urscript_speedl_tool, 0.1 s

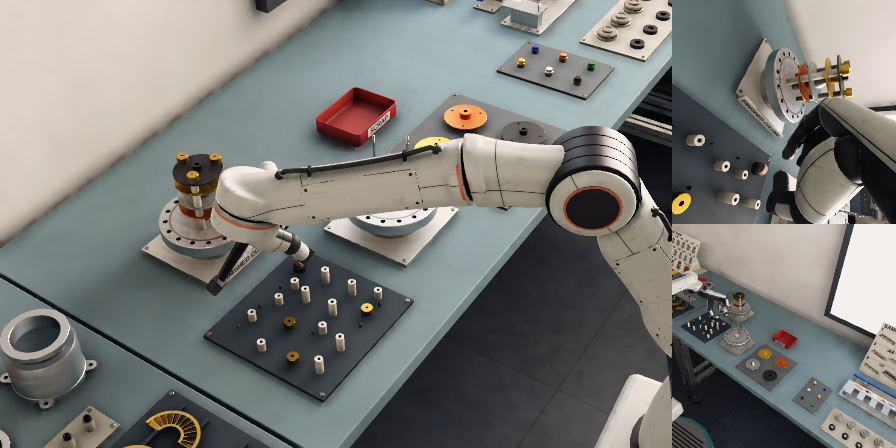R -121 1020 1133, 48 82 32, -61 5 79, 9, tips 25 45 155, 25 88 157, 9 62 105, -14 57 94, -30 55 84. Base. Camera 1079, -3 66 75, 100 5 0

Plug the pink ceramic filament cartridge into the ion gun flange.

speedl(in_tool([0.000, 0.000, 0.000, -0.08, -0.74, 0.14]), a=5)
rq_move(239)
set_thumb([0.000, 0.000, 0.000])
set_index([0.000, 0.000, 0.000])
set_middle([0.000, 0.000, 0.000])
set_ring([0.000, 0.000, 0.000])
set_little([0.000, 0.000, 0.000])
set_base([0.000, 0.000, 0.00])
